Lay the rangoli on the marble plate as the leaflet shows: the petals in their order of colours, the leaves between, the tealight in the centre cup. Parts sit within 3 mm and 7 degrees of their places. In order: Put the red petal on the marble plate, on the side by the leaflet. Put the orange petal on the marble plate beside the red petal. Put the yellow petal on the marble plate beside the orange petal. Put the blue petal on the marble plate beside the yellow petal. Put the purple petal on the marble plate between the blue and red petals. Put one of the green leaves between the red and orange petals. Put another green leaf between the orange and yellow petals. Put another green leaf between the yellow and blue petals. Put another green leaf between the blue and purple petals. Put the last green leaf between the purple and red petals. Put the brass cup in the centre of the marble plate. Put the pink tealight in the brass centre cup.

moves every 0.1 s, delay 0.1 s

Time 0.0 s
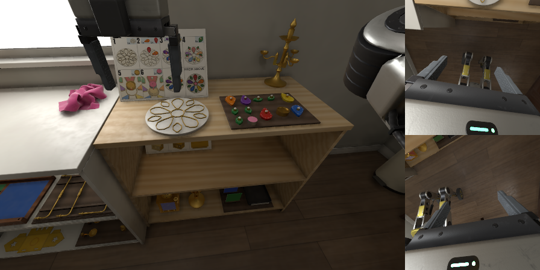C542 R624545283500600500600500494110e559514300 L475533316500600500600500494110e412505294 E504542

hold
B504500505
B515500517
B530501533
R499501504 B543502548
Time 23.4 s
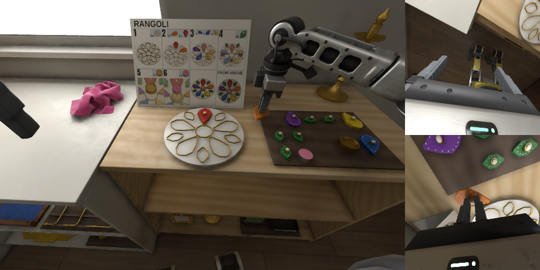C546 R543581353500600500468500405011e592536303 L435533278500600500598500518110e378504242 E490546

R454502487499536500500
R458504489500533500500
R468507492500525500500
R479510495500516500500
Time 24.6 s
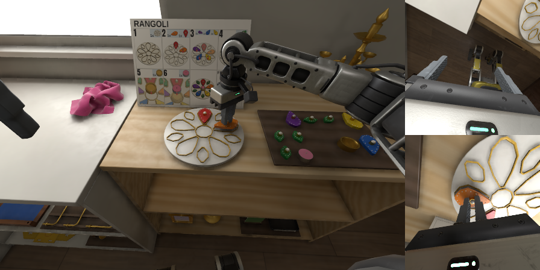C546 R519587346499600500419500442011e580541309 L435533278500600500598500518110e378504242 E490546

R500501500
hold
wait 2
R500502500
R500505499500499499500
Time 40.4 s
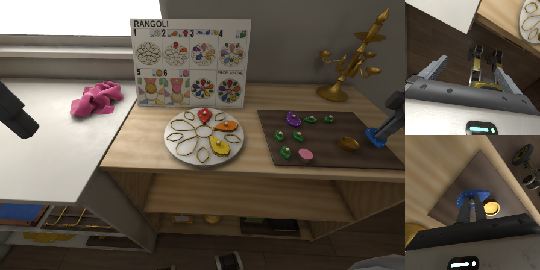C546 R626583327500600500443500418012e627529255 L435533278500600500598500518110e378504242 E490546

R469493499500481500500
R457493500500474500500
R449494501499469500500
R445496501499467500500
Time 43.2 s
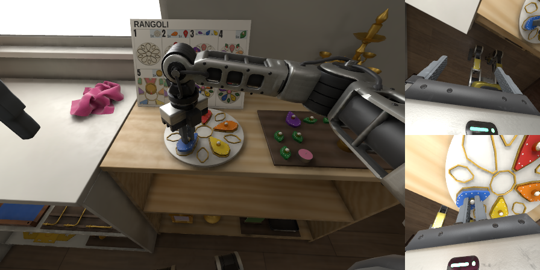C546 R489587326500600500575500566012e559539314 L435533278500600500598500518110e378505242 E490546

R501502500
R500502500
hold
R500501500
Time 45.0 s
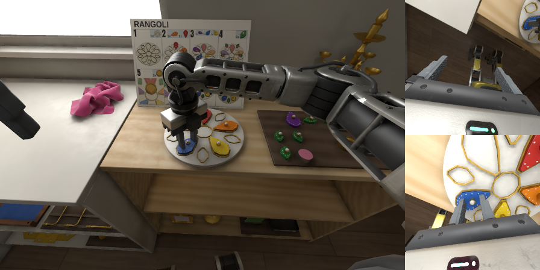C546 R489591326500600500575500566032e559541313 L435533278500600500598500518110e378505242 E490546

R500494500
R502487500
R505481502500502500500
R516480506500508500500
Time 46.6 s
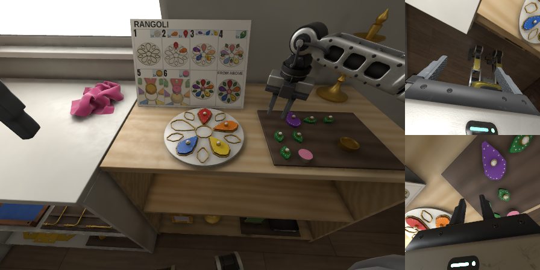C546 R567584353500600500582500443032e606536293 L435533278500600500598500518110e378505242 E490546

R543505515500521500500
R527502510501513500500
R513501505501507499500
hold
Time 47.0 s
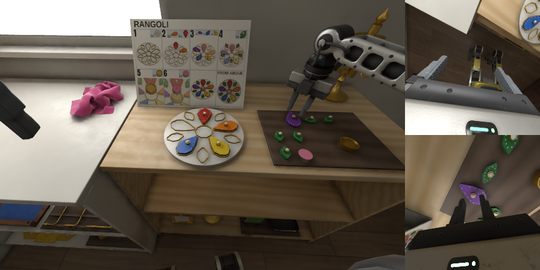C546 R580585357499600500568500426032e608536291 L435533278500600500598500518110e378505242 E490546

hold
hold
R500504499
R499508499
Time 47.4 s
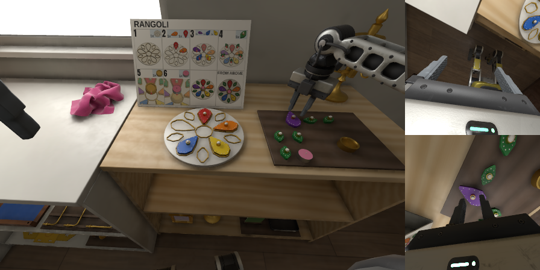C546 R580586357500600500567500425032e608537291 L435533278500600500598500518110e378505242 E490546

R499511499
R499512499
R500509500
R500506501
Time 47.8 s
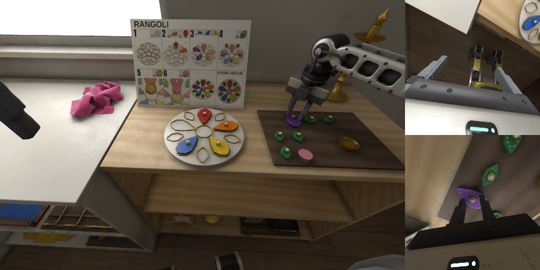C546 R580591357500600500567500425032e608538290 L435533278500600500598500518110e378505242 E490546

hold
hold
R500500500500500501468
hold
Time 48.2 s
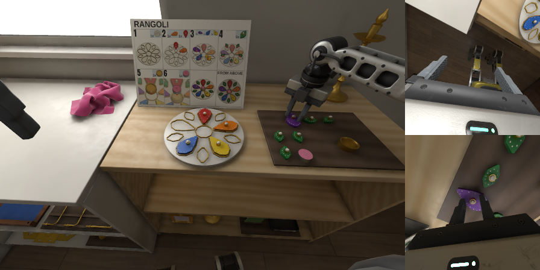C546 R580591357500600500567500426030e608538291 L435533278500600500598500518110e378505242 E490546

hold
hold
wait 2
R500493500
R500485500
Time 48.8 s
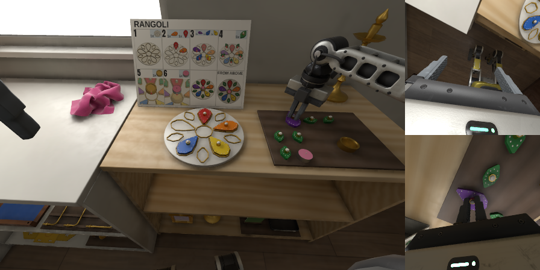C546 R580591357500600500567500425012e608538291 L435533278500600500598500518110e378505242 E490546

R500482500
R501484500
R501491500
R500497500
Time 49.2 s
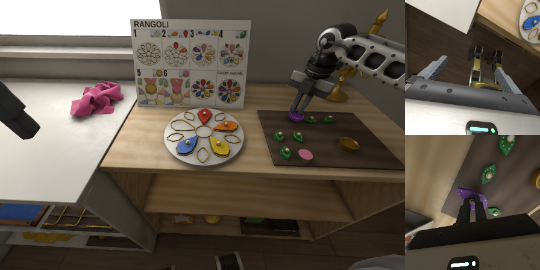C546 R580584357499600500567501426012e608536291 L435533278500600500598500518110e378505242 E490546

hold
hold
R497499500500502499500
R491498499500505500500
R478496498500511500500
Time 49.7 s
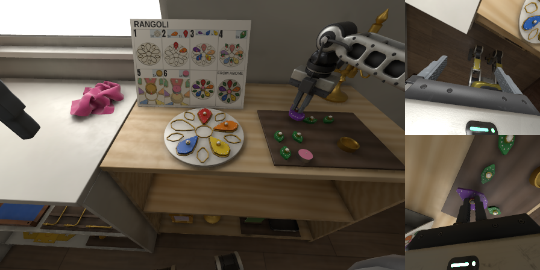C546 R579584357500600500565500424012e607536291 L435533278500600500598500518110e378505242 E490546

R465494497500518500500
R452494495500524500500e484497516
R443496494499529500500
R440498495500532500500
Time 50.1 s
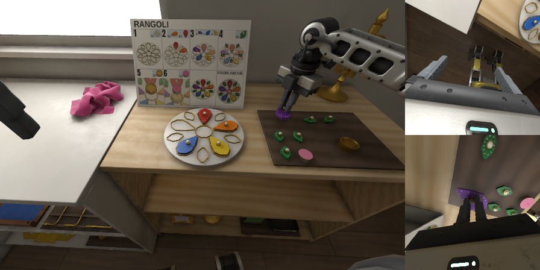C546 R565581356500600500544500410012e603536295 L435533278500600500598500518110e378505242 E490546

R439500495500532501500
R440501495500532501500
R441501495500533500500
R441500495500533500500
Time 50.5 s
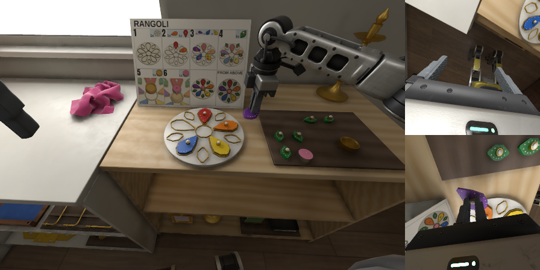C546 R535581353500600500491500400012e586537307 L435533278500600500598500518110e378504242 E490546

R441499495500532500500
R441500494500532500500
R441501493501533501500
R442502494501532501500
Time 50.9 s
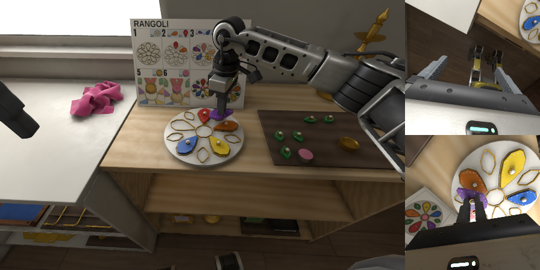C546 R512581351501600499450500413012e571537312 L435533278500600500598500518110e378504242 E490546

R445504495500530500500
R455508496500524500500
R467511497501518500500
R481511498501511500500
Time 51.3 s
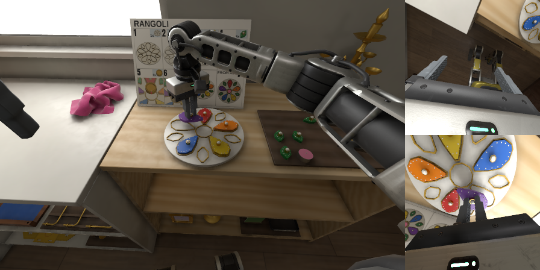C546 R488583349500600499418500443012e550537314 L435533278500600500598500518110e378504242 E490546

R491510499500504501500
R498506500
R500503500500500500500
R500502501
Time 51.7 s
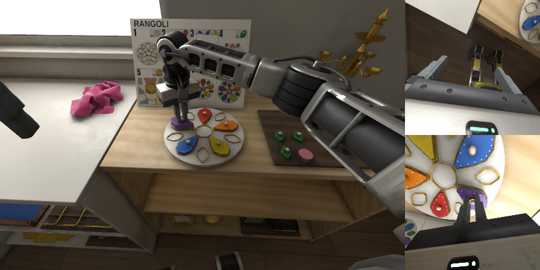C546 R483587348500600500412500452012e546539313 L435533278500600500598500518110e378504242 E490546

R500502501
R500501500
R500501500
hold
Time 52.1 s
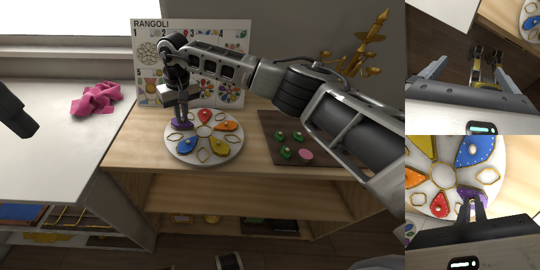C546 R483588348500600500412500452012e545539313 L435533278500600500598500518110e378504242 E490546

hold
hold
R500502499
R500505499
R500506499
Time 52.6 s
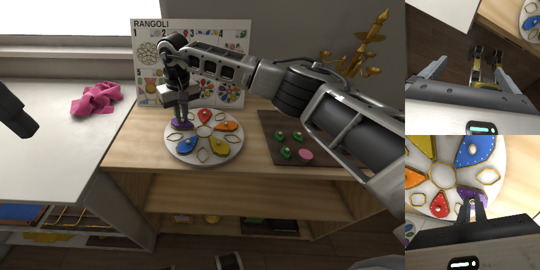C546 R483589348500600500412500452012e545540313 L435533278500600500598500518110e378504242 E490546

R500505499500500500520
hold
R500501500
hold
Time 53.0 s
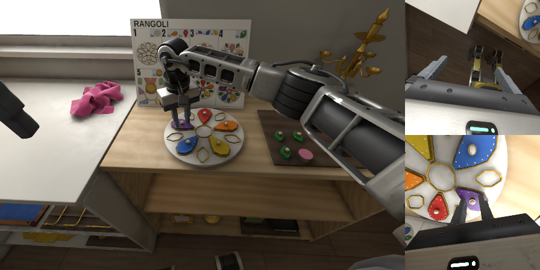C546 R483590348500600500412500452032e546541313 L435533278500600500598500518110e378504242 E490546

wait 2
R500497500
R500494499
R501487499
R506481500500498500500
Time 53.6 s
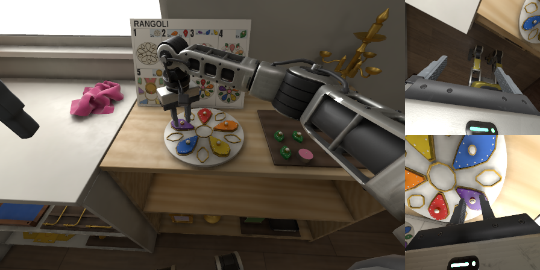C546 R483589347500600500412500452032e546539313 L435533278500600500598500518110e378504242 E490546

R517481499500494500500
R531485496500489500500
R546492495500482500500
R558498494500477500500
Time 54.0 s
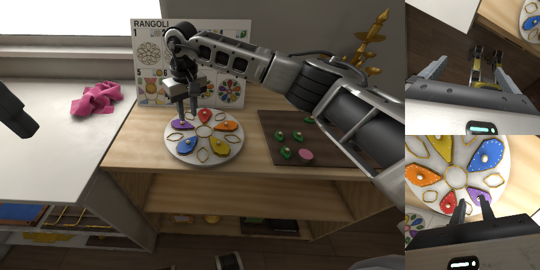C546 R493581347500600501419500441032e560537314 L435533278500600500598500518110e378504242 E490546

R564501491499475500500
R567501489499474500500
R567501489499473500500
R567502490500473499500
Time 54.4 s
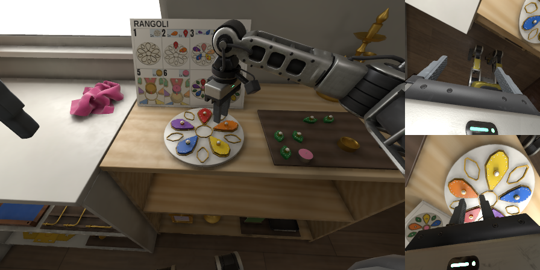C546 R517581343500600500443500418032e580538309 L435533278500600500598500518110e378504242 E490546

R567505491500474499500
R565508491499475500500
R557508492499478500500
R545507493499482499500
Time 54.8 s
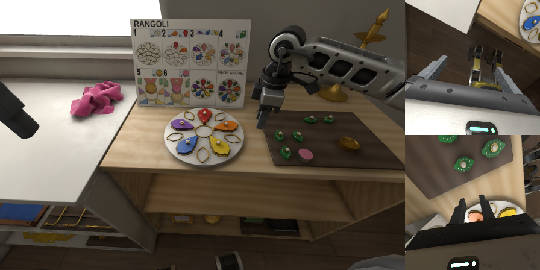C546 R547583339500600501480500402032e603538295 L435533278500600500598500518110e378504242 E490546

R528504496500488499500
R514502498500494500500
R505501499
hold
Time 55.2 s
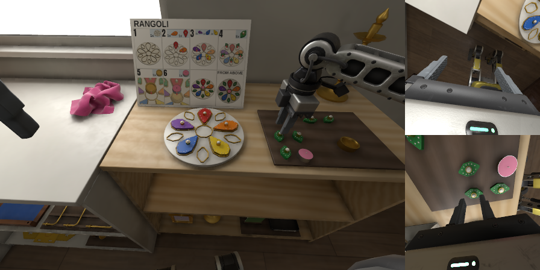C546 R561585337500600500500500400032e612537286 L435533278500600500598500518110e378504242 E490546

hold
R500504499
R501508498
R501511498
